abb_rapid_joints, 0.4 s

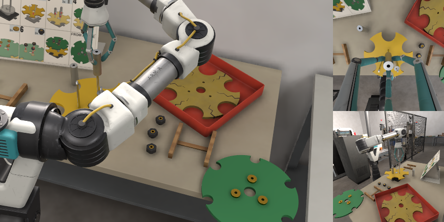R joints 109 37 -89 93 -78 100 4, 525 -103 236, 0 0 -100, -60 -80 0, 21, tips 0 -17 198, 14 9 199, -15 9 199. Torso joints 293. Base. Camera -632 -438 1140, 73 6 -68, 14 -99 7
MoveAbsJ [109.5,37.4,-88.6,93.1,-78.0,99.7,3.9], vmax, fine, tool0;
g_MoveTo 21.2;
Set_thumb [0.0,-17.1,198.5];
Set_index [14.3,8.6,198.8];
Set_middle [-14.8,8.7,198.6];
Set_torso [292.6];
Set_base [0.0,0.0,0.0];

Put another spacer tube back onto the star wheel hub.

MoveAbsJ [106.6,38.0,-89.7,95.0,-80.3,96.8,4.5], vmax, fine, tool0;
g_MoveTo 6.7;
Set_thumb [0.0,-3.8,194.0];
Set_index [-2.1,-2.9,192.5];
Set_middle [1.7,-1.2,191.9];
Set_base [0.1,0.0,0.0];
